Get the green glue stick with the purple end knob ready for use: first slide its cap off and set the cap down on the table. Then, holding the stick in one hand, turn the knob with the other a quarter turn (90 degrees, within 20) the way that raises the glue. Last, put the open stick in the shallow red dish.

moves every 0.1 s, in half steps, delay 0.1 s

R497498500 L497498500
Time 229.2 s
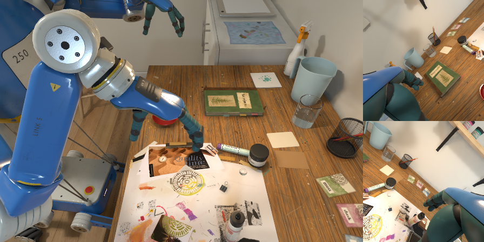C545 R488581322500600500599500487096t515488623i521606624m504606625e420597298 L481584441500600500401500513096t515512623i521394624m504394625e444586509

B505500500
B518500500
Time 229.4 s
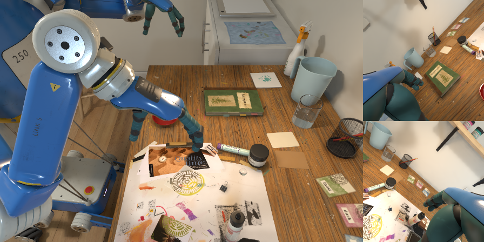C545 R488581322500600500599500487096t515488623i521606624m504606625e420597298 L481584441500600500401500513096t515512623i521394624m504394625e444586509

R503498500 L503498500 B531500500
B535500501
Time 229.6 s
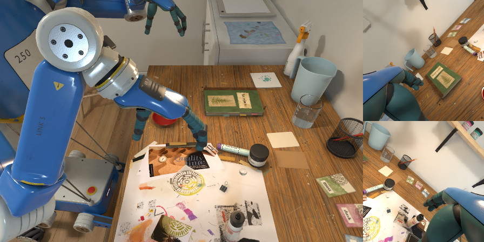C545 R491580321501600500599499487096t515488623i521606624m504606625e423597297 L484583440501600500401501513096t515512623i521394624m504394625e447586508

B529500501
B515500500
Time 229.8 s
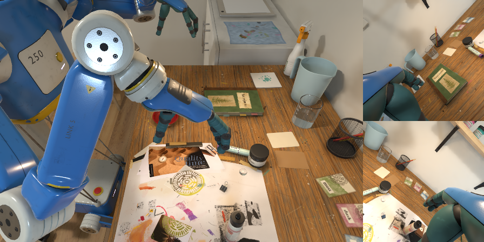C545 R502582320499600500599501488096t515488623i521606624m504606625e431597297 L494584439499600500401499513096t515512623i521394624m504394625e455586507

hold
hold
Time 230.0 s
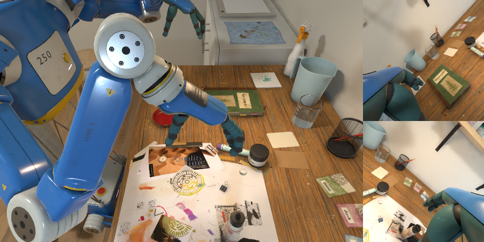C545 R504582320499600500599501488096t515488623i521606624m504606625e435597296 L497584439499600500401499513096t515512623i521394624m504394625e459586507

hold
hold
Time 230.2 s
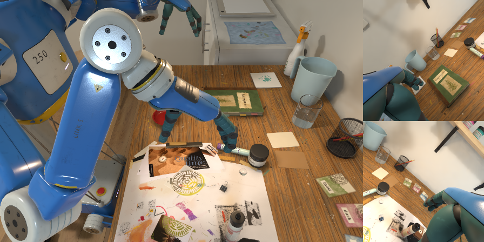C545 R502580320500600500599500488096t515488623i521606624m504606625e435597296 L494583439500600500401500513096t515512623i521394624m504394625e459586507

hold
hold
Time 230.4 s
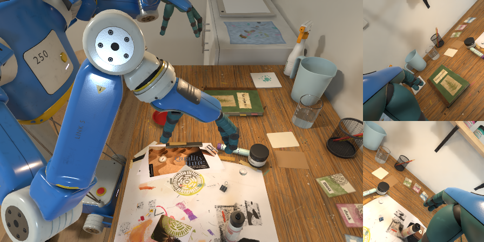C545 R503581320500600500599500488096t515488623i521606624m504606625e435597296 L496584439500600500401500513096t515512623i521394624m504394625e459586507

hold
R496496501
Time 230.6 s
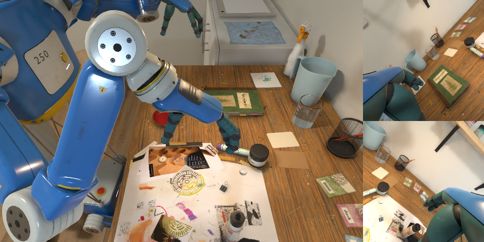C545 R503581320500600500599500488096t515488623i521606624m504606625e435597296 L495584439500600500401500513096t515512623i521394624m504394625e459586507

hold
hold
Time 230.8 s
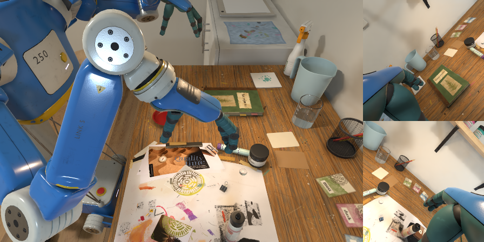C545 R503581320500600500599500488096t515488623i521606624m504606625e435597296 L495583439500600500401500513096t515512623i521394624m504394625e459586507

hold
Li501500500
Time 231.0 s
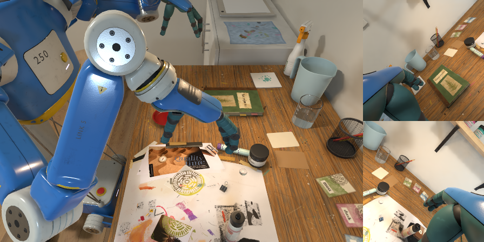C545 R503581320500600500599500488096t515488623i521606624m504606625e435597296 L495584439500600500401500513096t515512623i521394624m504394625e459586507

Li502500500m501500500
Lm502500500
Li502500500
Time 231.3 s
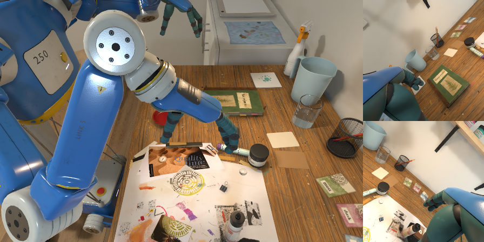C545 R503581320500600500599500488096t515488623i521606624m504606625e435597296 L495583439500600500401500513096t515512623i523395624m505394625e459586507

hold
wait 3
R509510516500488500500t500510501i500490501m500489500e496498496
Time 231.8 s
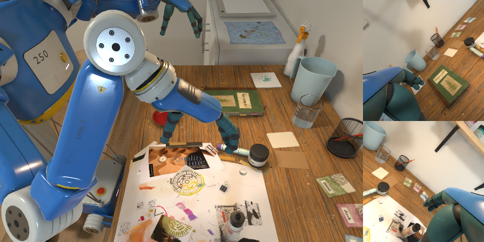C545 R503581320500600500599500488096t515488623i521606624m504606625e435597296 L495583439500600500401500513096t515512623i524395624m506394625e459586507

R518524532500476500500t500511501i500488501m500488500e491496490
R526534541500468500500t500513501i500486501m500488500e487492482
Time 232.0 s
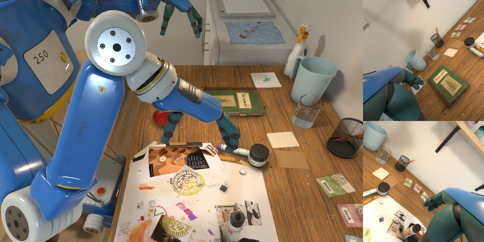C545 R504583322500600500600500493092t515493624i521600626m504601625e434596295 L495583439500600500401500513096t515512623i524395624m506394625e459586507

R528538544500464500500t500512500i500489500m500488500e488488481
R528540547501462499500t500512500i500489500m500488500e492490488
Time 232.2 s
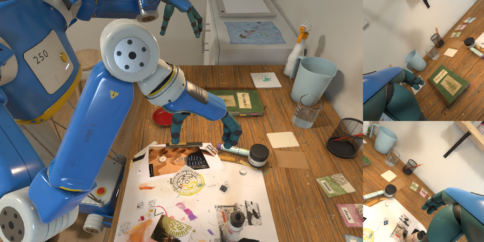C545 R507587327499600500600501505077t515500624i521592626m504594625e433595293 L495584439500600500401500513096t515512623i524395624m506394625e459586507

R528540547501462499500t500512500i500490500m500488500e503502503
R530540549501462499500t500505500i500499500m500499500
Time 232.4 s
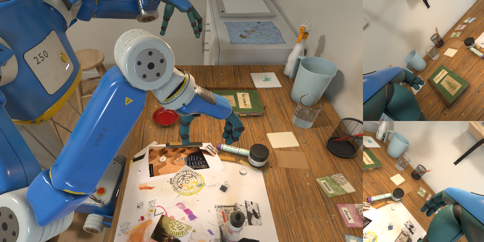C545 R509590330499600499599501515066t515506624i521586626m504588625e432595293 L495583439500600500401500513096t515512623i524395624m506394625e459586507

R530540549501462499500t501517498i500491499m500496499
R530538549501462499500t500502500i500498500m500498500
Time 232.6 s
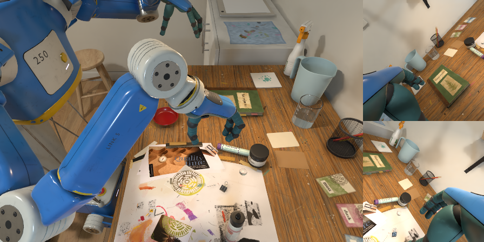C545 R513595335499600500596501528055t515512624i521582626m504582625e434596294 L495584439500600500401500513096t515512623i524395624m506394625e459586507

R528538547499462499500t501515498i500488499m500492499
R528538547499462499500t499495500i500501500m500498500
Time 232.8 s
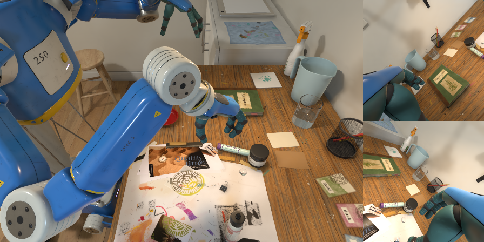C545 R516599340499600500591501541045t516519624i521578625m504582625e435597297 L495583439500600500401500513096t515512623i524395624m506394625e459586507

R528540547501462499500
R531540547501464499500t499492501
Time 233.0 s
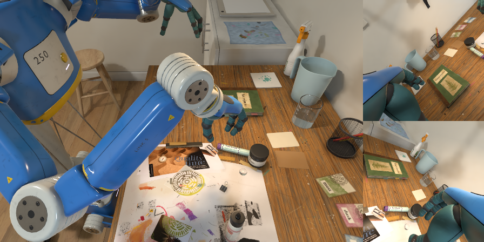C545 R519603345500600499585501553039t516522623i521574625m504578625e438598300 L495583439500600500401500513096t515512623i524395624m506394625e459586507

R530540546501464499500
R527540546500464500500
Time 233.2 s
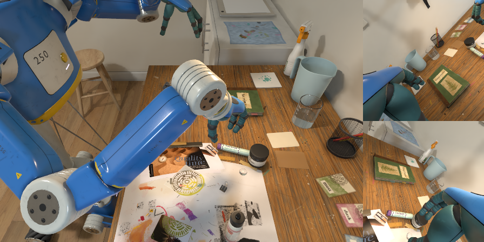C545 R523609351500600500575500566049t515515624i521579625m504579625e442599305 L495583439500600500401500513096t515512623i524395624m506394625e459586507

R527544546500462500500
R527544546500462497500
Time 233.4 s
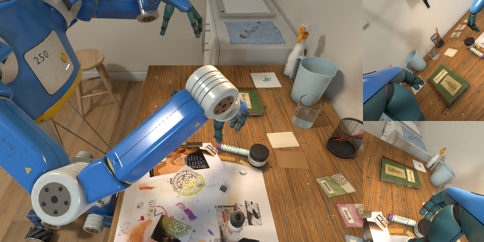C545 R526613355499600500565501576050t515514624i521579625m504579625e445599309 L495583439500600500401500513096t515512623i524395624m506394625e459586507

R527546543500464497500
R524548540500464500500
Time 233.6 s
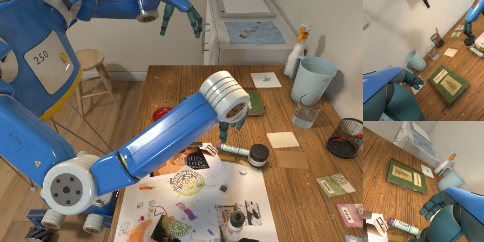C545 R529617359500600500557500582050t515514624i521579625m504579625e446599311 L495583439500600500401500513096t515512623i524395624m506394625e459586507

R520554535500466500500
R513552521500474500500
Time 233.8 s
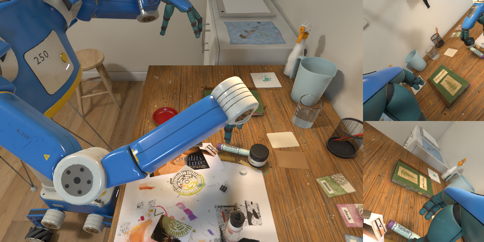C545 R532623363500600500546500589050t515514624i521579625m504579625e449598316 L495583439500600500401500513096t515512623i524395624m506394625e459586507

R504546507499482499500
R497526500
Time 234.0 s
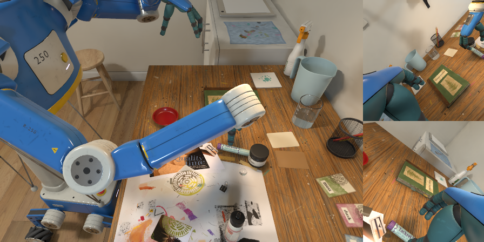C545 R534630366499600500535500594050t515514624i521579625m504579625e451598321 L495584439500600500401500513096t515512623i524395624m506394625e459586507

R496510498
hold
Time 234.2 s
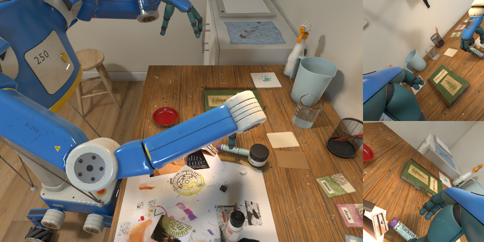C545 R533632366500600499533501594050t515514624i521579625m504579625e451598321 L495584439500600500401500513096t515512623i524395624m506394625e459586507

hold
hold
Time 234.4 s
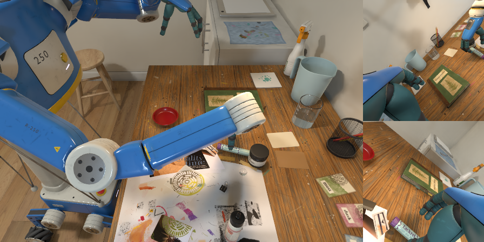C545 R534632366500600499533501594050t515514624i521579625m504579625e451598321 L495583439500600500401500513096t515512623i524395624m506394625e459586507

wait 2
R497494500
hold
R497494500
